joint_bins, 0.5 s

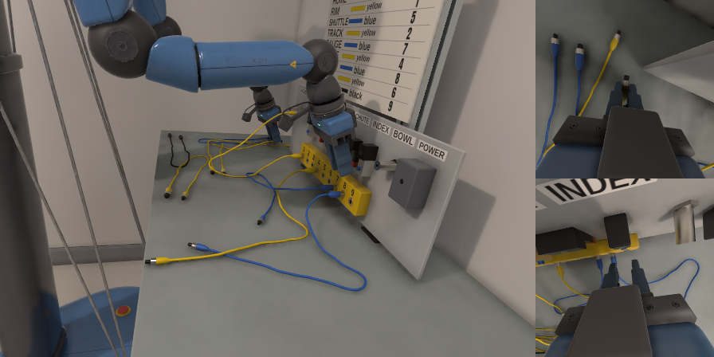R joints -2 9 89 -1 -73 3, 587 -200 142, 42 0 -91, 0 -100 0, 26. L joints 11 17 61 -1 -53 2, 606 324 46, 41 10 -91, 23 -97 0, 13. Torso joints 826. Base. Camera 241 -778 362, 28 88 -38, 96 -26 12

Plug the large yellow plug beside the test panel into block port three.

128 129 127 128 128 128 70 117 71 241 129 73 125 0 128 128 128 128
